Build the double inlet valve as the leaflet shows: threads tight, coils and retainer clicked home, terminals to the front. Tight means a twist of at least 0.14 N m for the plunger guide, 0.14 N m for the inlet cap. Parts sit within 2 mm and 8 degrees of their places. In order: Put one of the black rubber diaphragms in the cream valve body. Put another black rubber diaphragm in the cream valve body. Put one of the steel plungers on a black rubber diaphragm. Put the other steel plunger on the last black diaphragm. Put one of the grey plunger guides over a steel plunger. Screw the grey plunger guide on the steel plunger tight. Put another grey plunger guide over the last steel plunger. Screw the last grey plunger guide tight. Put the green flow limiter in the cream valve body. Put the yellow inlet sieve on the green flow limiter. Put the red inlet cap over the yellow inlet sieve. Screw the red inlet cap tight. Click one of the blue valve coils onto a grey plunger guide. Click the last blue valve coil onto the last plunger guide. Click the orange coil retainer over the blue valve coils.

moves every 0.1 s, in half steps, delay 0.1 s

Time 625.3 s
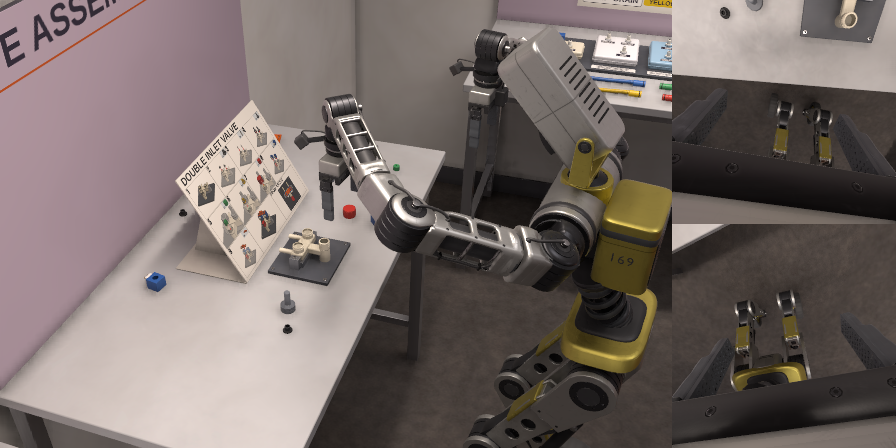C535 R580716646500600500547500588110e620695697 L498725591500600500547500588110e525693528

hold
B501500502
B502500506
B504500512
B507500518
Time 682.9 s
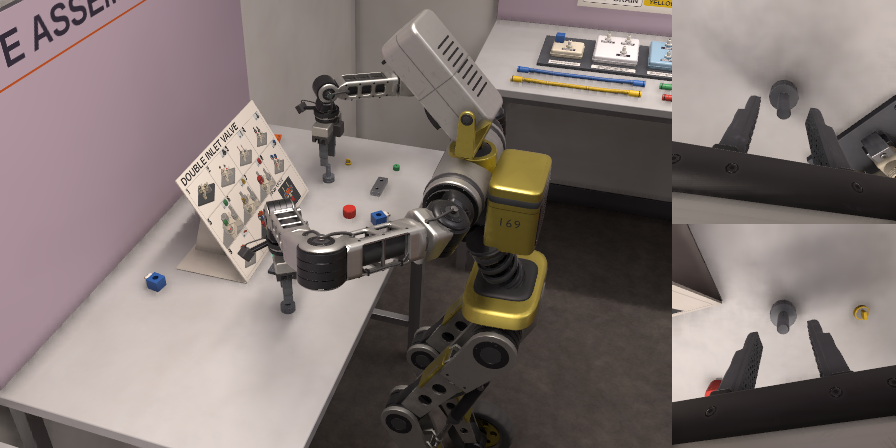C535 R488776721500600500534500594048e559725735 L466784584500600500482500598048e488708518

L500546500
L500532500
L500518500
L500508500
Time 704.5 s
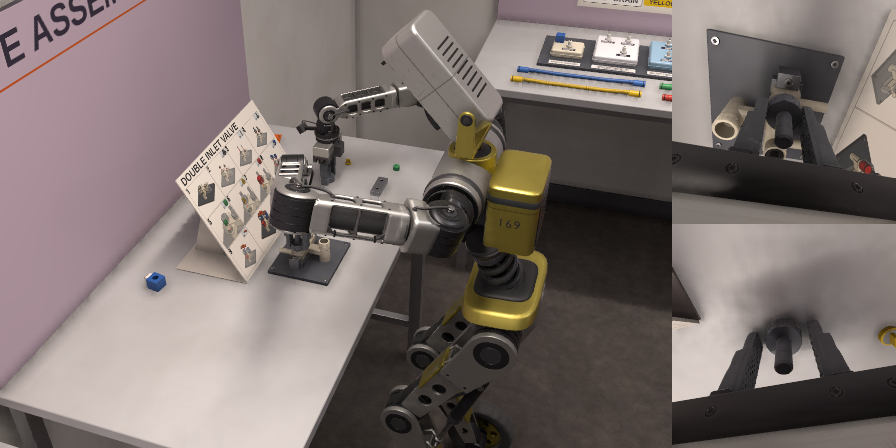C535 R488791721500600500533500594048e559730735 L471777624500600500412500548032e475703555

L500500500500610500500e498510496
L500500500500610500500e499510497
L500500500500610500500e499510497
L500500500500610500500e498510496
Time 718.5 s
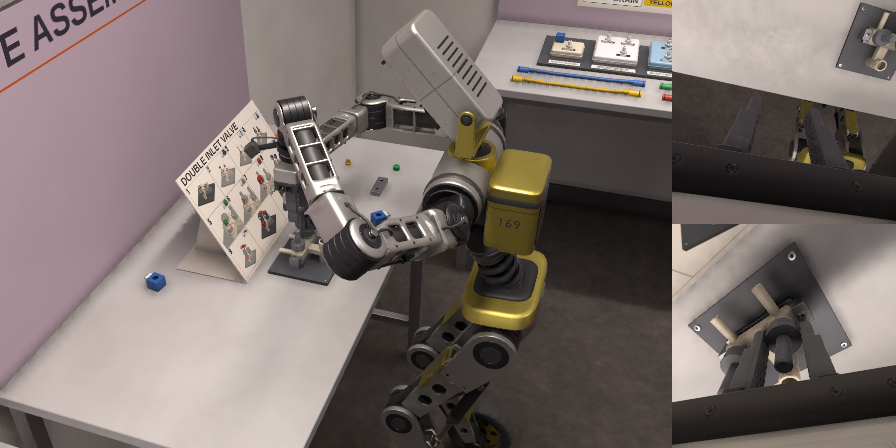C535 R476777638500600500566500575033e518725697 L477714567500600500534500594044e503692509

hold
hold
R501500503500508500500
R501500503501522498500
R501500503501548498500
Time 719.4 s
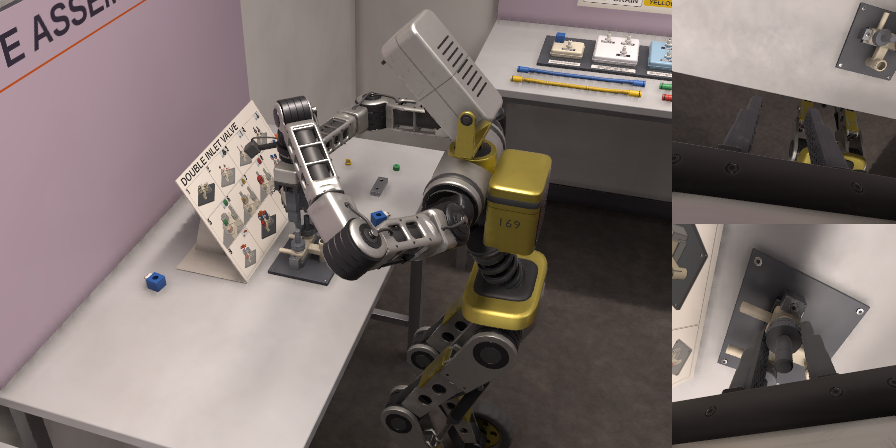C535 R476777638500600500598500521033e518726696 L477714568500600500534500594044e503692509

R501500503498608499500
R501500503498610499500
R502500501500610500500
R502500501501610498500
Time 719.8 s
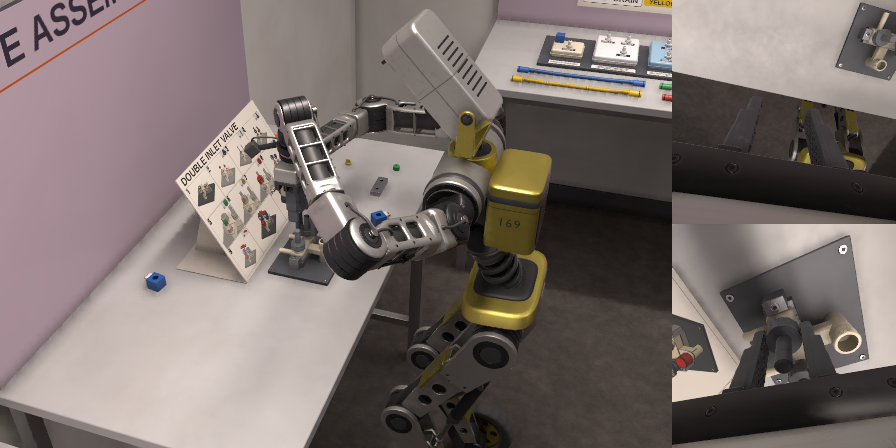C535 R476777638499600500576500435033e518728696 L477714568500600500534500594044e503692509

R502500501501610498500
R502500501500610500500
R502500501498608499500
R502500501498608499500
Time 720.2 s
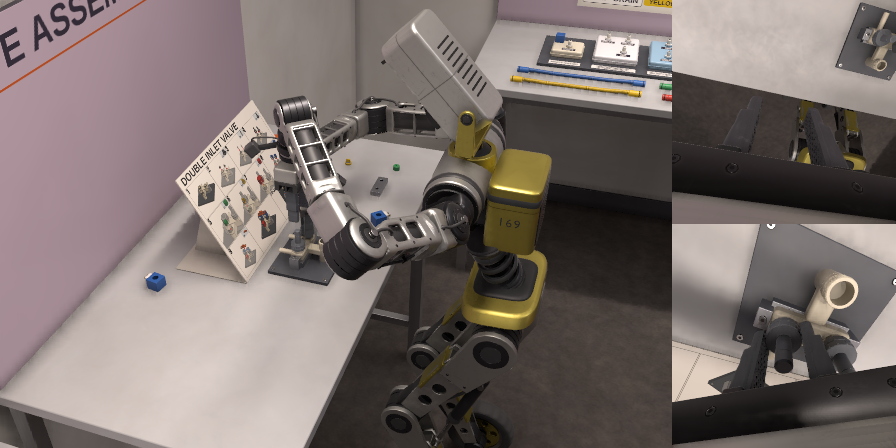C535 R476777638499600500504500400033e518729696 L477714568500600500534500594044e503692509

R502500501498610499500
R502500501498610499500
R502500501498608499500
R502500501498608499500
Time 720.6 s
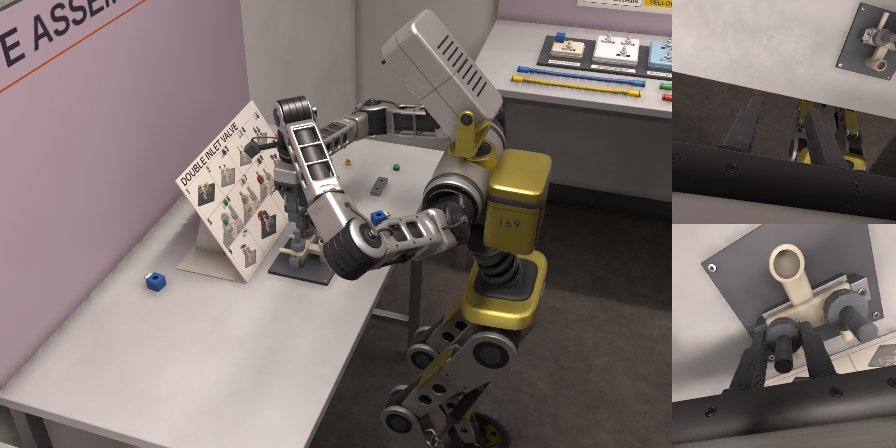C535 R476777638500600500437500422033e518730696 L477714568500600500534500594044e503692509

R502500501498610499500
R502500501497608501500
R502500501499604502500
R502500501500586500500
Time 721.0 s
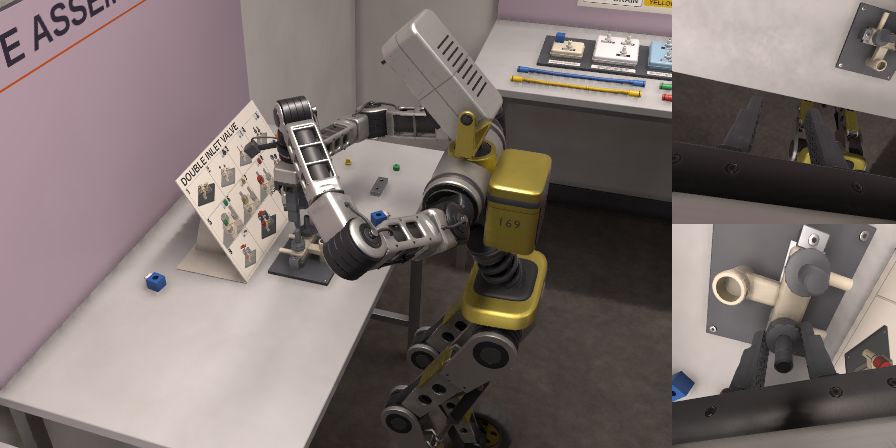C535 R476777638500600500400500492033e519732696 L477714568500600500534500594044e503692509

R500500500500560500500
R500500500500534500500
R500500500500514500500
hold
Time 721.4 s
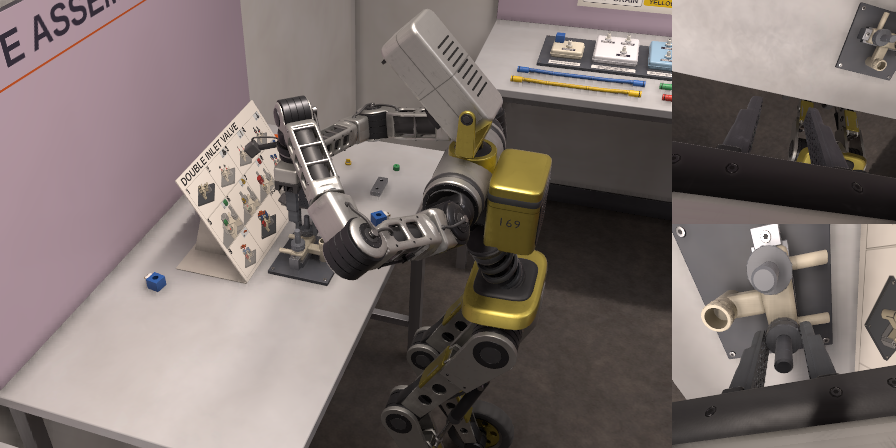C535 R476777638500600500405500530033e519733696 L477714568500600500534500594044e503692509

hold
R500500500500500500514
R500500500500500500510
hold
hold
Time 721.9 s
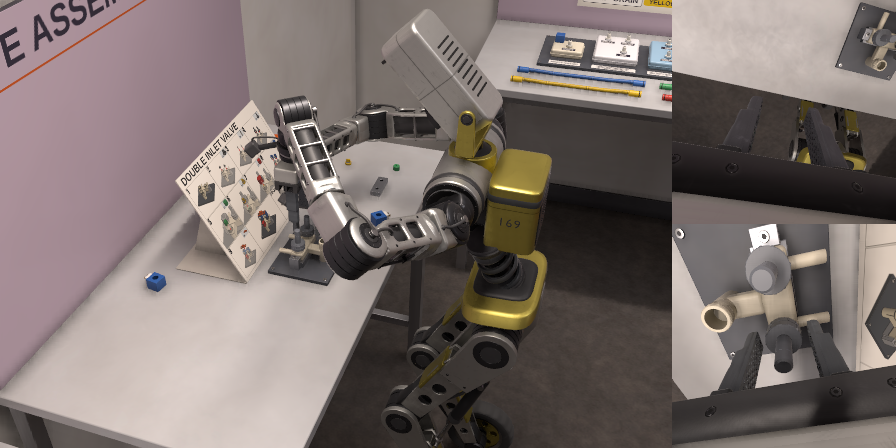C535 R476777638500600500405500531043e519733695 L477714568500600500534500594044e503692509

R500500500500498500500
R500500500500486500500
R500500500500466500500
R500500500500438500500
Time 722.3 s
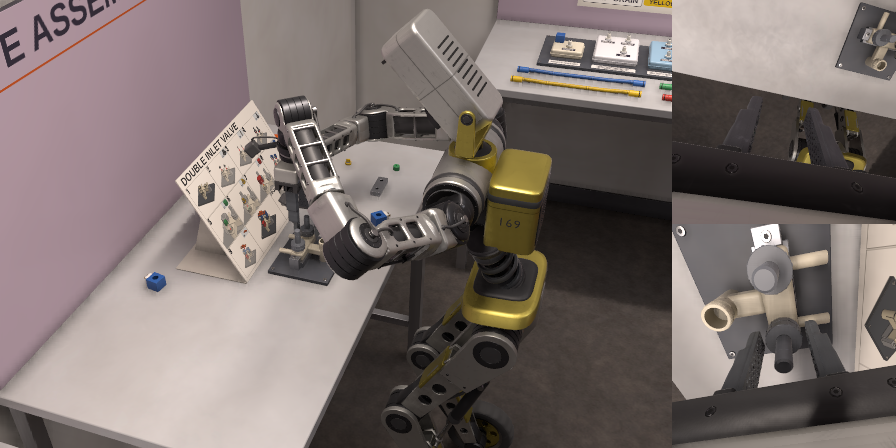C535 R476777638500600500404500526043e519733696 L477714568500600500534500594044e503692509

R500500500500414500500
R500500500500400500500
R500500500500394500500
R500500500499394502500
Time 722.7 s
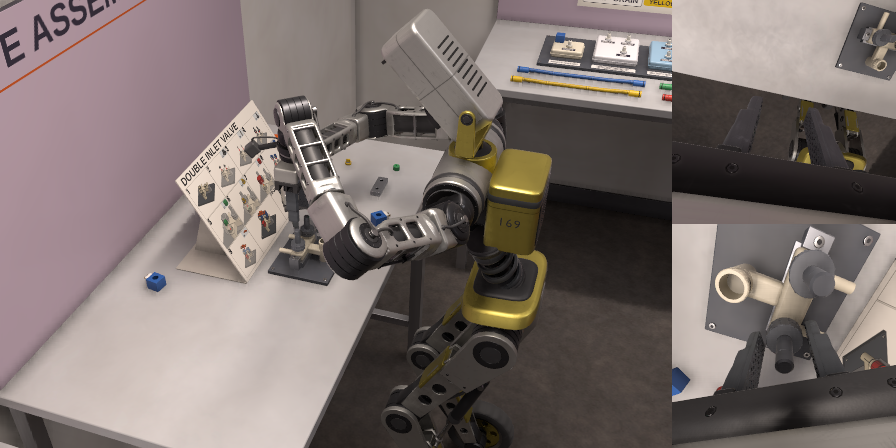C535 R476777638500600500405500468043e519731696 L477714568500600500534500594044e503692509

R498500499499392502500
R500500500502392501500
R500498500502392501500
R500500500500392500500
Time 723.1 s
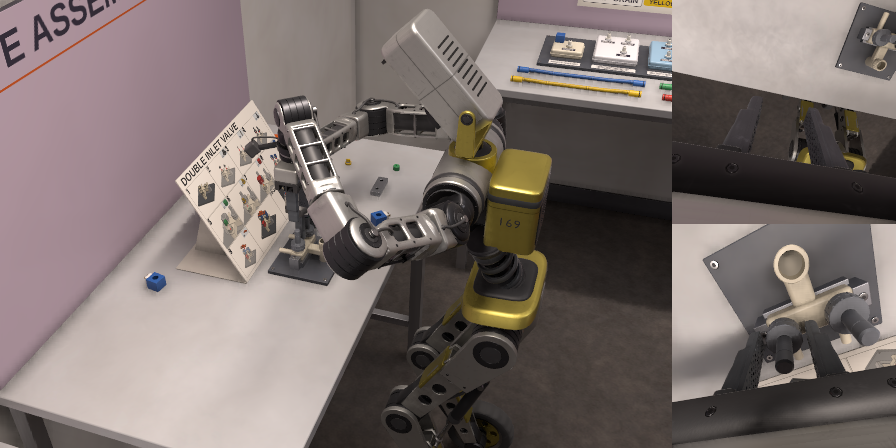C535 R476778638500600500459500409043e518730696 L477714568500600500534500594044e503692509

R500500500500392500500
R500500500500392500500
R500500500500392500500
R500500500500392500500
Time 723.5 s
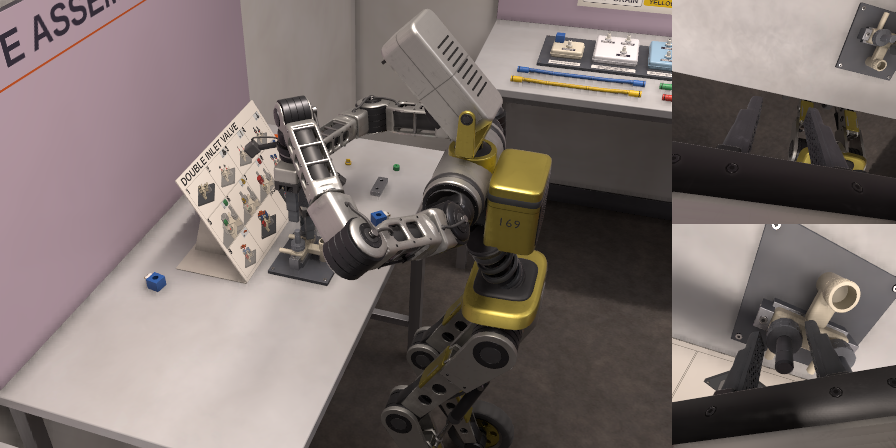C535 R476777638500600500538500408043e518728696 L477714568500600500534500594044e503692509

R500500500500392500500
R500500500500392500500
R500500500500394500500
R500500500500394500500
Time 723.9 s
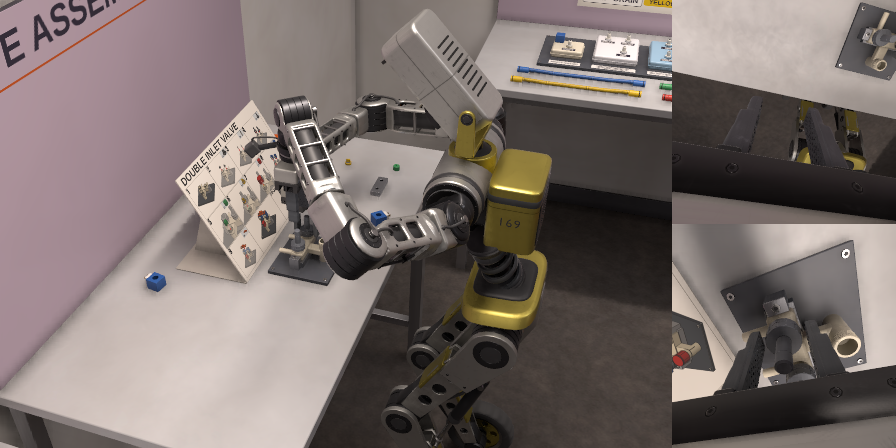C535 R476777638500600500597500475043e518726696 L477714568500600500534500594044e503692509

R500500500500392500500
R500500500500396500500
R500500500500404500500
R500500500500428500500
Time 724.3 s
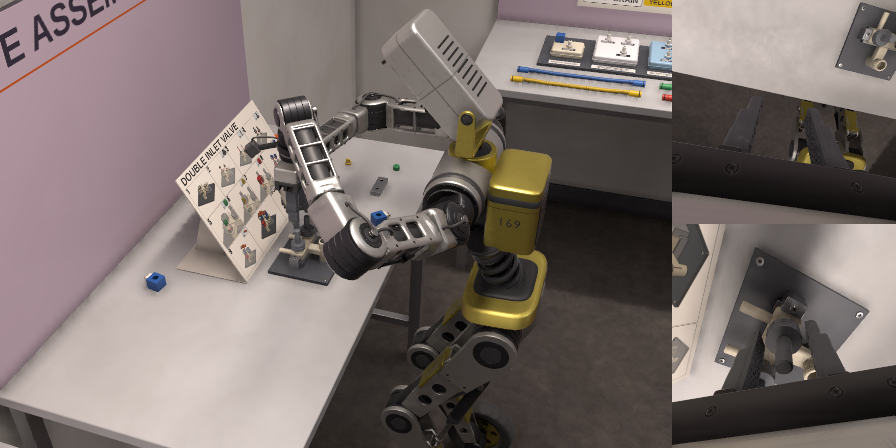C535 R476777638500600500590500543043e518725696 L477714568500600500534500594044e503692509

R500500500500454500500
R500500500500478500500
hold
R500500500500500500500
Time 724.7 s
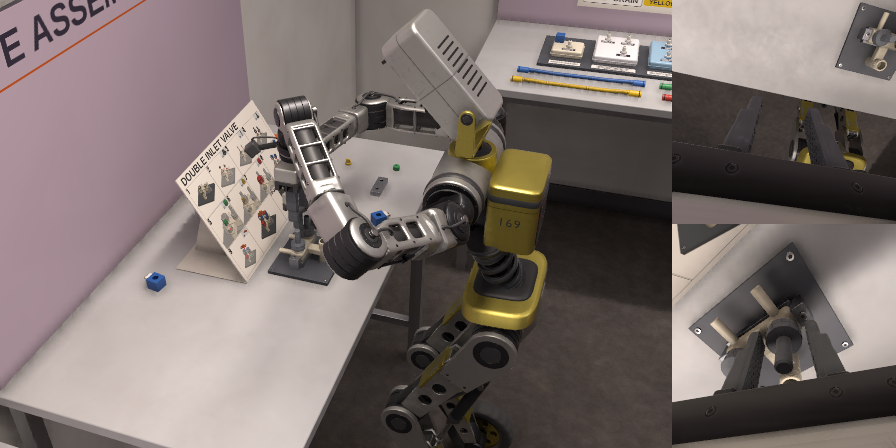C535 R476777638500600500567500574043e518725697 L477714568500600500534500594044e503692509

hold
R500500500500500500460
R500500500500500500460
R502500501500500500490
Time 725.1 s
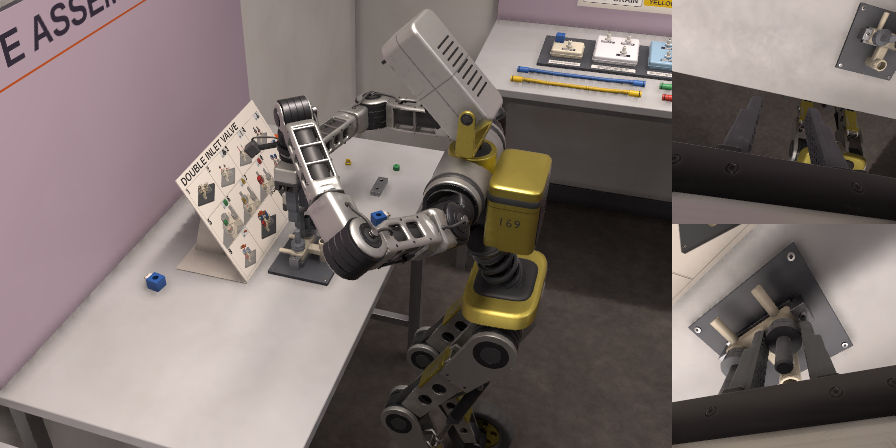C535 R476777638500600500567500574033e518725697 L477714568500600500534500594044e503692509

R502500501500500500490
R502500501500500500490
hold
R500500500500502500500
R502500501500516500500
R502500501500534500500
R502500501500562500500
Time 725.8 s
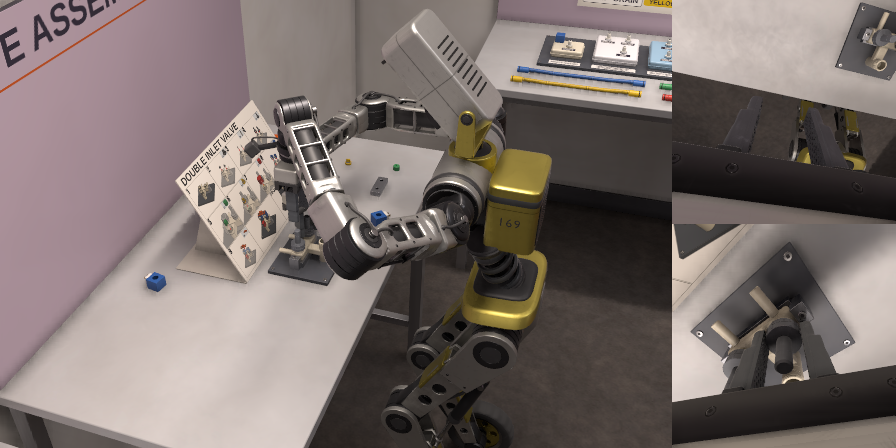C535 R476777638500600500573500568033e518725697 L477714568500600500534500594044e503692509

R502500501500588500500e502512501
R502500501500602500500
R502500501500608500500
R502500501500610500500
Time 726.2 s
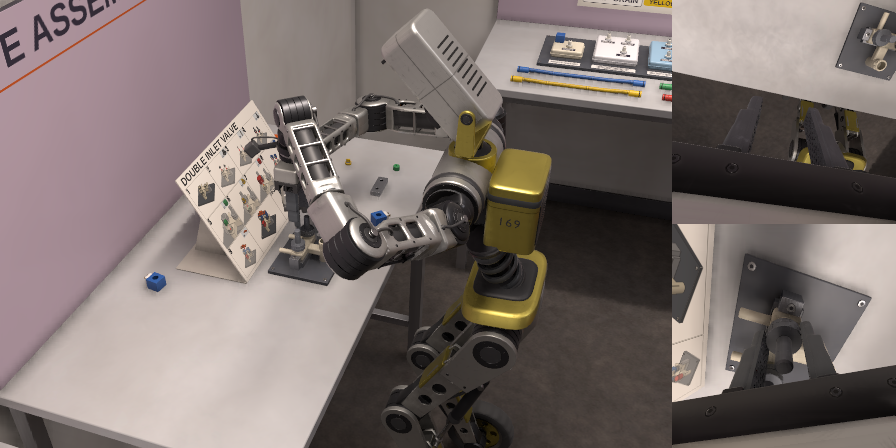C535 R476777638500600500600500509033e518727696 L477714568500600500534500594044e503692509

R502500501500610500500
R502500501500610500500
R500500500500612500500
R502500501500612500500
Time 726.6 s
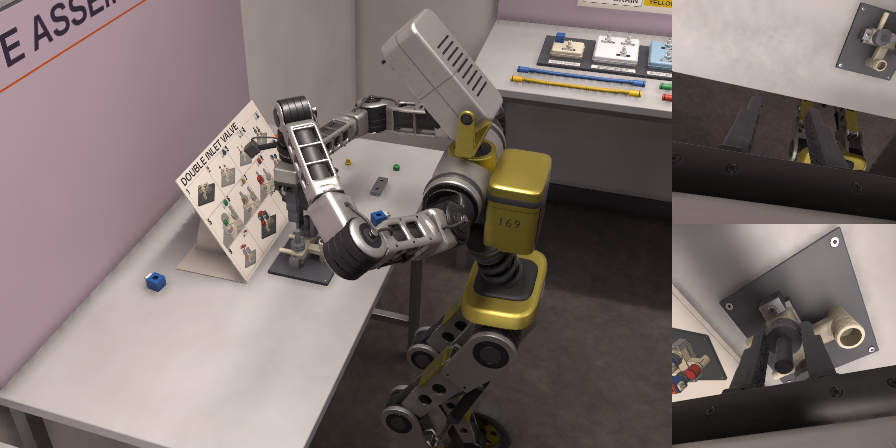C535 R476778638500600500566500425033e518728696 L477714568500600500534500594044e503692509

R502500501500610500500
R502500501500608500500
R502500501500608500500
R500500500500610500500
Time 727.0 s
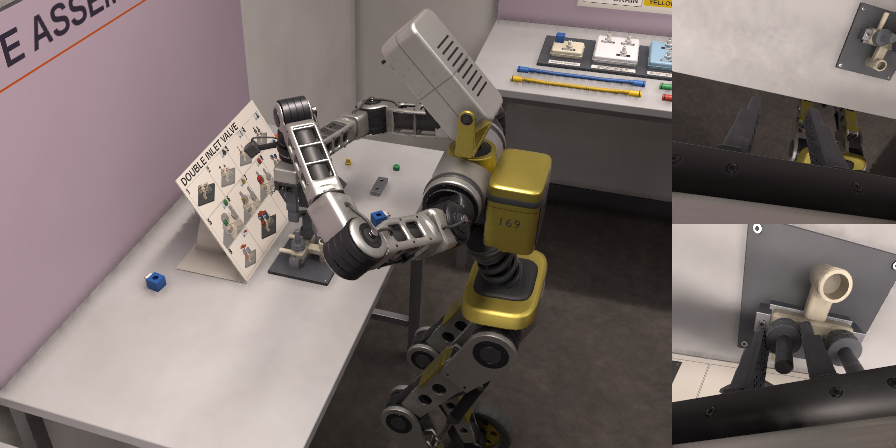C535 R476778638500600500490500401033e518729696 L477714568500600500534500594044e503692509

R500500500500610500500
R502500501500610500500
R502500501500610500500
R502500501500606500500
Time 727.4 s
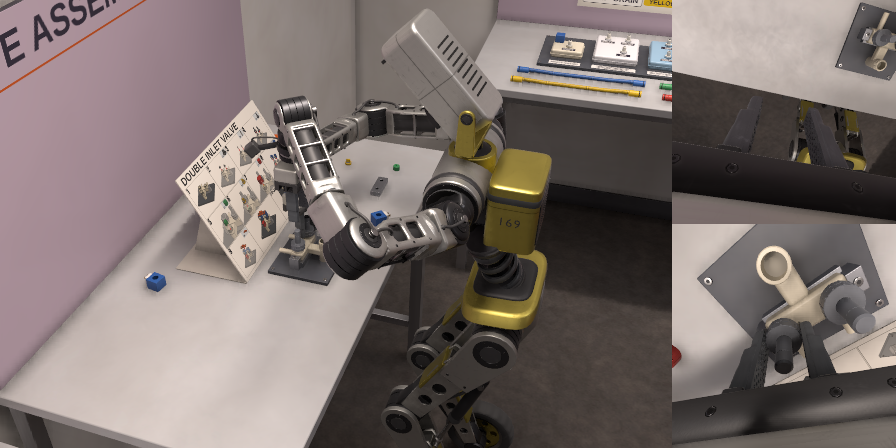C535 R476778638500600500426500433033e518731696 L477714568500600500534500594044e503692509

R502500501500598500500
R499500502500576500500
R502500501500550500490
R501500503500528500490
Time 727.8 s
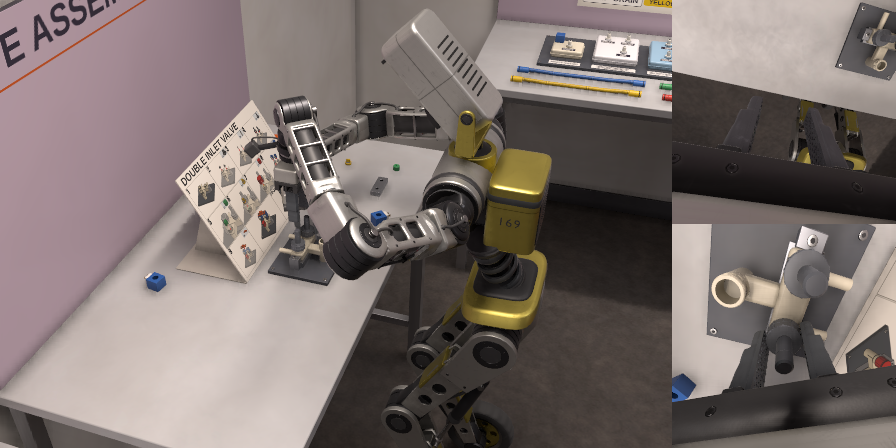C535 R476778638500600500401500488034e519732696 L477714568500600500534500594044e503692509

R502500501500512500490
hold
hold
hold
hold
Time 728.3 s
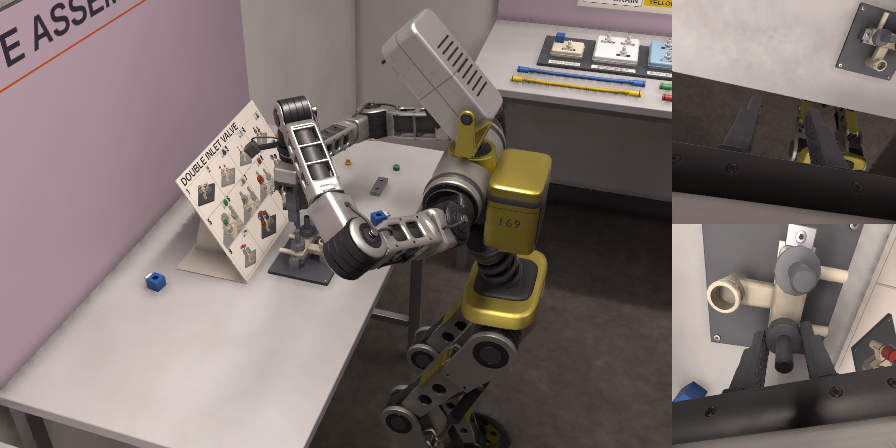C535 R476778638499600500400499495033e519732696 L477714568500600500534500594044e503692509

R500500500501504498514
R500500500501502498511
R500500500500500500500
hold
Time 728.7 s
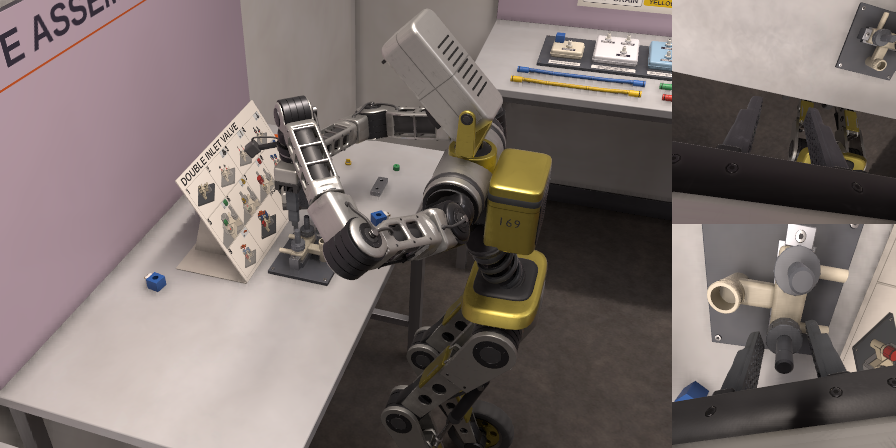C535 R476778638500600500400500496044e518732695 L477714568500600500534500594044e503692509

hold
hold
R500494500
R500482500
R505472508500504500500
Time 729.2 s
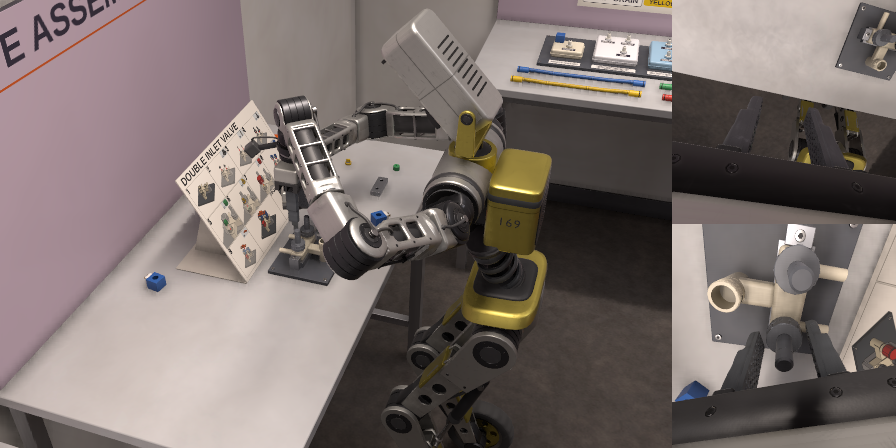C535 R476776638500600500400500496044e518731696 L477714568500600500534500594044e503692509

R514468520500508500500
R526474539500512500500e518476543
R537488559500520500500e532480563
R550498576498528499500e549496578
